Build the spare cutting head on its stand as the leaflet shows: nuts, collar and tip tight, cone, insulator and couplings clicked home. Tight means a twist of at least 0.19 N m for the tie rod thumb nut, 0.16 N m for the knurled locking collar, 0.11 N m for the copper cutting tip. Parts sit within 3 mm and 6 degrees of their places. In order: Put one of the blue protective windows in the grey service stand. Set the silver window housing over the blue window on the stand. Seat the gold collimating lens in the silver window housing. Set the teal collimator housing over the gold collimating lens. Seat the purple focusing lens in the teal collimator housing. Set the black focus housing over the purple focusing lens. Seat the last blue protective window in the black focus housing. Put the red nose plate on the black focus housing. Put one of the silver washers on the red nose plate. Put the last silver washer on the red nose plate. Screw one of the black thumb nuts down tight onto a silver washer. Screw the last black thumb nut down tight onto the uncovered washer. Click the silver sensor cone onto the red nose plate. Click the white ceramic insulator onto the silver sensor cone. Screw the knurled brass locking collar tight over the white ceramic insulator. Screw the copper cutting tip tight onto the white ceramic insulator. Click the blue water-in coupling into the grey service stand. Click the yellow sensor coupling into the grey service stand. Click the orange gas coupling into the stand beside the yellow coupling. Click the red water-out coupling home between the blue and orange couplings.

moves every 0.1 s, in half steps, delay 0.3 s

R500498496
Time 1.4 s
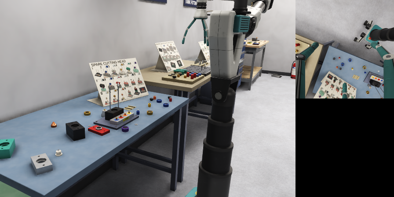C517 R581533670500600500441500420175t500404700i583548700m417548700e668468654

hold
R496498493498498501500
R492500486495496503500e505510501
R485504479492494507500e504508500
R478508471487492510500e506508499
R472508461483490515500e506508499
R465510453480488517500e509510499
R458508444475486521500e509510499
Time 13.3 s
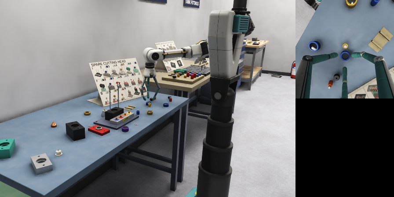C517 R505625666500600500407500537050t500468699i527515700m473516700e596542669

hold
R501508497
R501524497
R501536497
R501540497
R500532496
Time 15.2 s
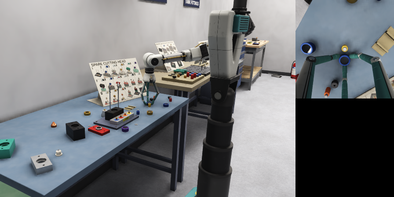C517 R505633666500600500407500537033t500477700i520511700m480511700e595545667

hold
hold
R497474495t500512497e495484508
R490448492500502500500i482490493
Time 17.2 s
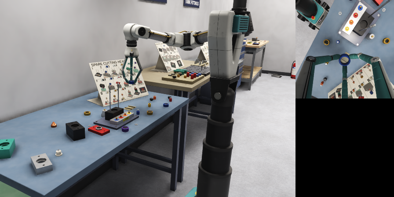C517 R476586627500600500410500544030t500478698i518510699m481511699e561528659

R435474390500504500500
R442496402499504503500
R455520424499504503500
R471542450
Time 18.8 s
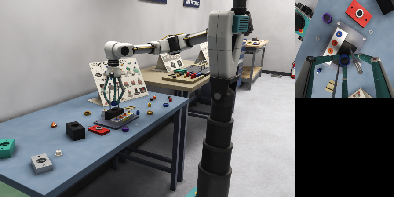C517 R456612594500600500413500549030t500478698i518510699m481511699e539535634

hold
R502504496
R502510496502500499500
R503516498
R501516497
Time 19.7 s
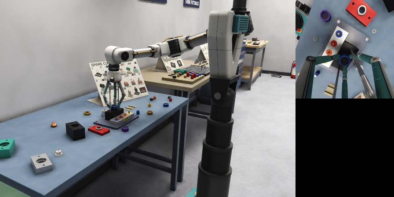C517 R456617594500600500413500549030t500478698i518510699m481511699e540538633

hold
hold
hold
Rt500506499i491495497m510495497
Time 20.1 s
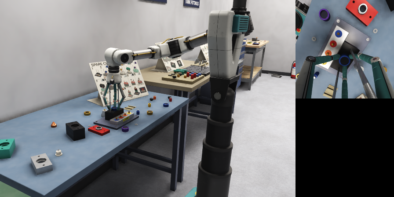C517 R456619594500600500413500549030t500478699i518510699m481511699e540539632

Rt500499500i500500501m500500501
Ri501500500m499500500
Rt500499500i501501500m498501500
Rt500499500i502501500m498501500
Rt500498500i502502500m497502500
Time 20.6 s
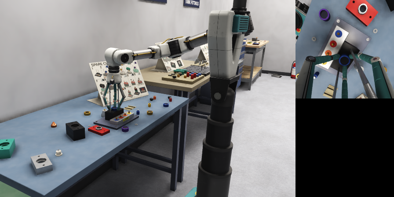C517 R456619594500600500413500549032t500477699i519511700m481511700e540539632

Rt500494500i506504500m494504500
Ri507505500m494504500
Rt500497500i507504500m494504500
Ri505503500
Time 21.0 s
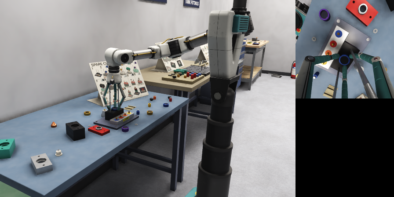C517 R456619594500600500413500549036t500475699i520512699m479512699e540539632

R501486497
R501462497i502501501
R501428497i499499501m501499501
R501396497i497498500m502499500
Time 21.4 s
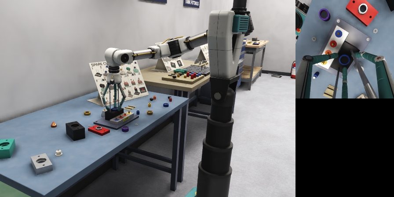C517 R456619594500600500413500549049t500470699i527516699m473516699e540539632

R501372497i497498500e489438520
R501356497m502499500
R500354496
R500360496
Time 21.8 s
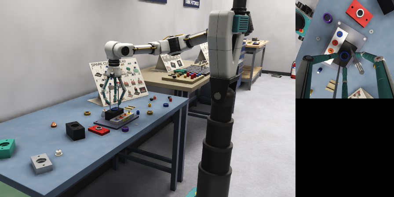C517 R456608594500600500413500549048t500470699i527515700m473516700e539535634

R501376497
R501394497
R502422496
hold
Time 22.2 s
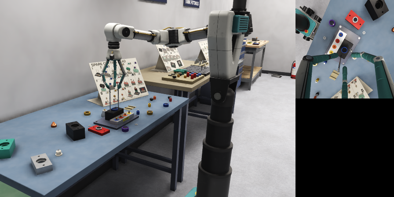C517 R456585594499600500413499549046t500470699i526515700m475515700e537524637

R500478496
hold
hold
hold
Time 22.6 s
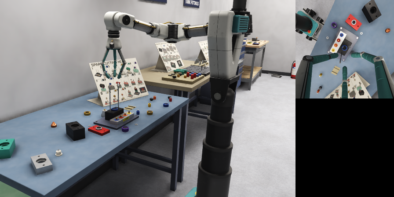C517 R456573594500600500413500549046t500470699i526515700m475515700e536518637

hold
B501504502
B502512505
B503521509
B504529512
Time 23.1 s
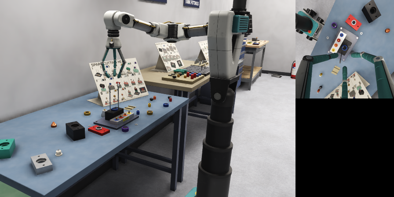C517 R456573594500600500413500549046t500470699i526515700m475515700e536517637

B505537516
B505544519
B506550521
B507555524
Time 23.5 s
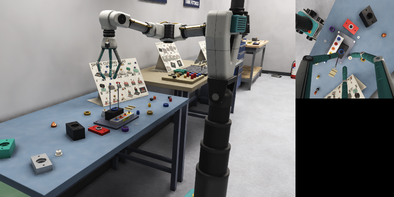C517 R450573586500600500412500547046t500470699i526515700m475515700e527517629

B508559526
B508563528
B508567529
B508569530
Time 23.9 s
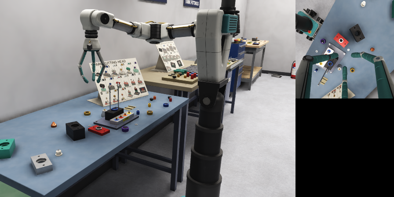C517 R432573560500600500409500541046t500470699i526515700m475515700e506517608

B508570531
B508570531
B508568530
B508566528
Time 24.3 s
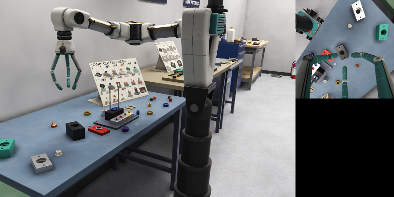C517 R411573525500600500406500533046t500470699i526515700m475515700e481517580

B508562527
B508558526
B507553523
B506547520
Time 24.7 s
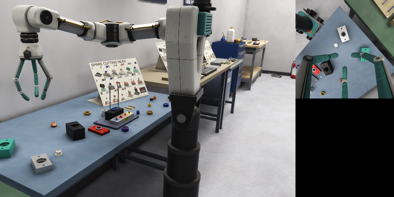C517 R392573486500600501403500524046t500470699i526515700m475515700e458517548

B505540518
B504533515
B503525511
B502517507
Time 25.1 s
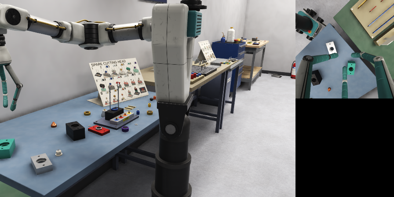C517 R380573455500600501402500517046t500470699i526515700m475515700e441517522

B501509504
hold
hold
hold
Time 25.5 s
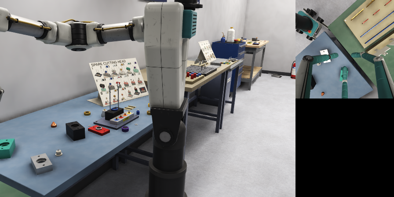C517 R375573438500600501401500514046t500470699i526515700m475515700e434517509

hold
hold
hold
hold
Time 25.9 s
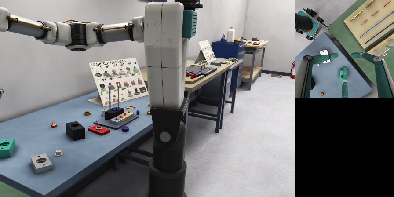C517 R375573439500600500401500514046t500470699i526515700m475515700e433517508

hold
R504502499t500499501i501501500m499501500
R511516508500492500500t500494501i506503500m494503500e505496521
R522536523500484500500t500488500i510506500m489506500e510496541
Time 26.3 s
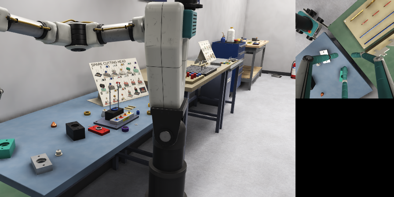C517 R375573438500600500401500513046t500470699i526515700m475515700e433517507

R535560543500472500500t500484500i514508500m486508500e520510564
R545580558500464500500t500484500i515509500m485509500
R555594566500458500500t500489500
R559602570500454500500
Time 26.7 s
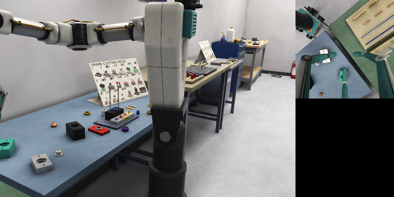C517 R377576441500600500400500508063t500461700i533519700m467519700e434517510

R562606571500454500500
R561608569500452498500
R559610568500452498500
R555608564502454498500
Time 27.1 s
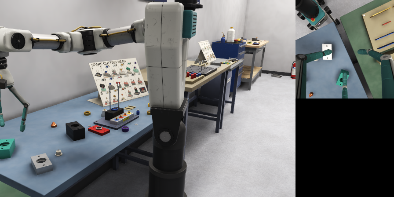C517 R385592452499600500401499485092t500448700i545526700m455526700e440523523

R547602555502458500500
R539592544500464500500
R529578532500470500500
R521560521500478500500
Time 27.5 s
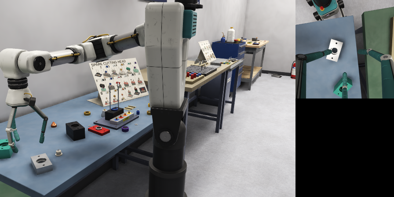C517 R394609463500600500408500460092t500448700i545526700m455526700e448532535

R512538510500486500500
hold
hold
R502500500
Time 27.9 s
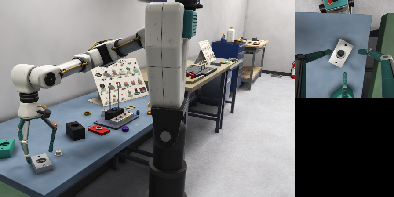C517 R399622468500600500416500445092t500448700i545526700m455526700e454537540

hold
hold
R502514498
R502532498
R503542495
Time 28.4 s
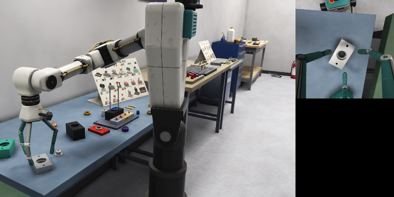C517 R399624469500600500417500444092t500448700i545526700m455526700e455538540

R501540496
R502528498
R502514498
hold
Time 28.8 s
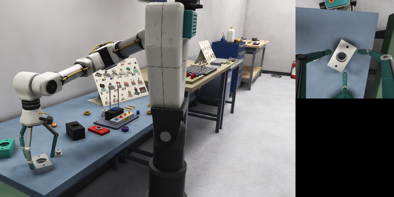C517 R399629469500600500417500444092t500448700i545526700m455526700e455540540

Rt500503500i498499500m502498500
Rt500505500i496497500m504497500
Rt500505500
Rt500505500i496498500m504498500
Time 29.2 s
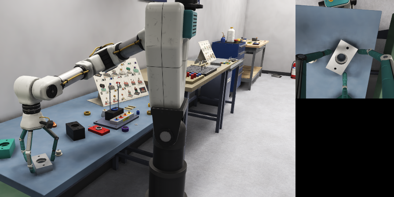C517 R399631469500600500417500444092t500448700i545526700m455526700e456542539

Rt500505500i496498500m504498500
Rt500505500i496498500m504498500
Rt500499500i496497500m504498500
Rt500499500i496497500m504497500
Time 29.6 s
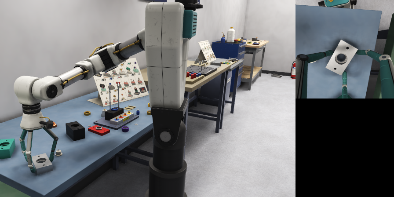C517 R399631469500600500417500444081t500454700i541524700m459523700e456542539

Ri496497500m504497500
Ri500500499m504497500
Ri501501500m505497500
hold
Rm505497500
Rt500501500i498499500m502498499
Rt500510499i488493498m511492497
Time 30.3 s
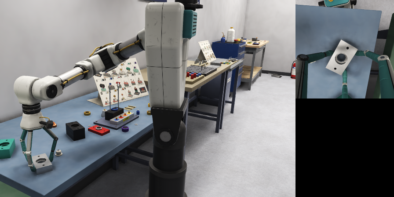C517 R399631469500600500417500444073t500454700i537522699m466521700e456542539

Rt500518497i478487495m520487494
Rt500523495i475484493m525483492
Rt500523495i483485495m519483494
Rt500528495i488483496m514480495
Rt500525496i493483497m511479496
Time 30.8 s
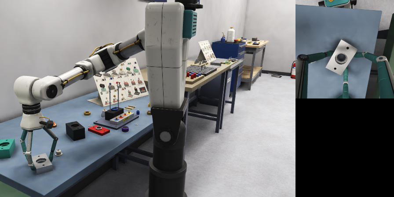C517 R399631469500600500417500444059t500456699i526520698m476519698e456542539

Rm510478495
Ri494482497m509476495
hold
R502486502t500526495i494482497m507476495
R505468509502502500500i495482497m507476495
R512446526500508502500i496483497m506476495
R524432551500516500500i498483497m506477495
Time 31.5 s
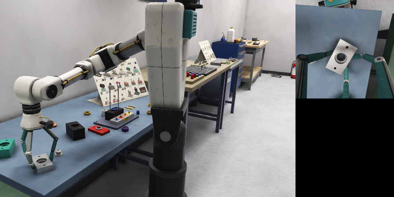C517 R399631469500600500417500444054t500454699i522517698m480517698e456542539

R534422578500524500500
R541422597500528500500i499482497m506478495
R547424608500530500500
R550428614502530498500
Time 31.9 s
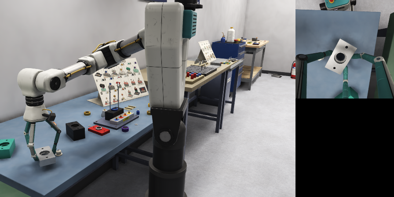C517 R402622476500600500413500450054t500453699i522515698m479515698e460538546

R550430616502530498500e584448582
R550432616502530498500
R550432616502530500500
R550434616500530500500
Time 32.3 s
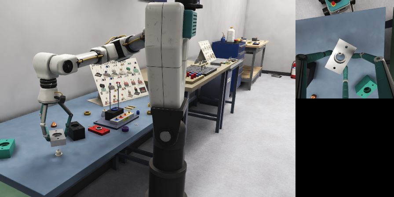C517 R408612492499600500407499463054t500452699i523514698m479515698e469534557

R551434618500530500500
R551434618500532498500
R551434618502532498500
R550434616502530498500
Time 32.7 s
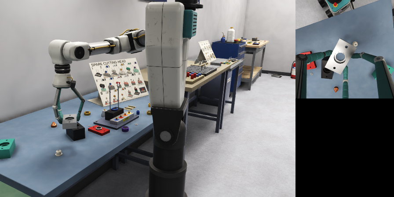C517 R416602511499600500402499479054t500452699i523514698m479515698e484525569

R551434618502530498500
R551436618500530500500
R553436617500530500500
R553436617500532500500
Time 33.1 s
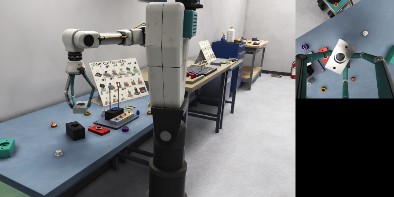C517 R424592531499600500400499497054t500452699i523514698m479515698e501518577

R553438619502532500500
R553440619502532498500
R553446621502530498500
R554452623500530498500
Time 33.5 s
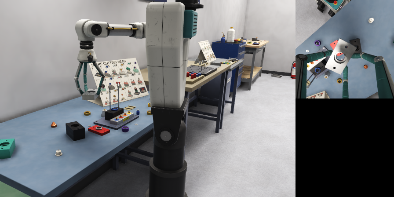C517 R432583550499600500401499514054t500452699i523514698m479515698e517512581

R556462623500530500500
R558474623500530500500
R555488617502528500500t500530495i499483497
R551500605502526500500
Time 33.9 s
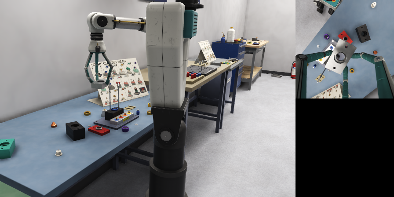C517 R441575570500600500405500531054t500452699i523514698m479515698e531507582

R542508587502522500500
R532512566502518500500
R523510543
R514506522
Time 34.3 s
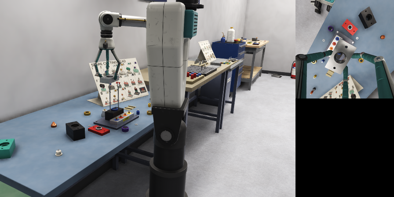C517 R449574589500600500411500545054t500452699i523514698m479515698e540504581

hold
hold
R502494498500502500500
hold
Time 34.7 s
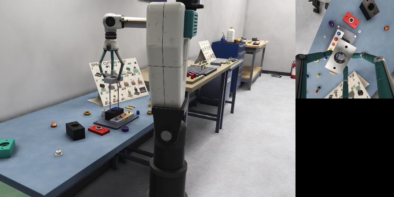C517 R452576597500600500414500551054t500452699i523514698m479515698e544503580

hold
R501496496
R503500495
R503504495498502498500
R503508495
